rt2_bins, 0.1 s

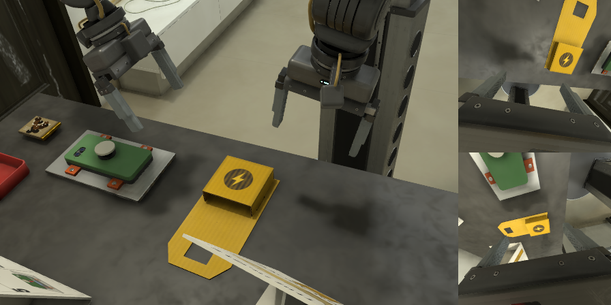R 493 -116 160, -7 41 -91, -98 -17 0, 110. L 410 131 142, 3 -17 -98, 17 -97 17, 110. Base. Camera 863 366 570, -55 -50 -67, -60 79 -10

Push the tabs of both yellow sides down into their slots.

1 128 128 128 128 128 128 0 128 128 128 128 128 128 0 128 128 128
